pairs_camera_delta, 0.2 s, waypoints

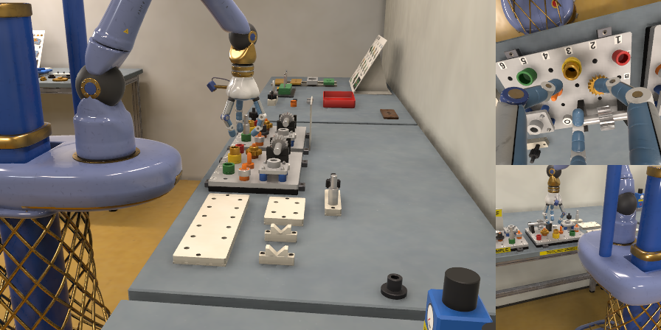R -15 -96 1455, -1 95 31, 76 -19 62, 50, tips 0 -33 146, 29 16 147, -29 16 146. Base. Camera 446, -1 -95 -30

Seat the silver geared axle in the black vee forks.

position x=+17 y=-1 z=+4 rotation rx=-0.3 ry=+7.7 rz=+2.1 grip=+1 thumb thumb_x=+0 thumb_y=+0 thumb_z=+0 index index_x=+0 index_y=+1 index_z=+0 middle middle_x=+0 middle_y=+0 middle_z=+0 | base forward=+0 left=+0 turn_left=+0.0
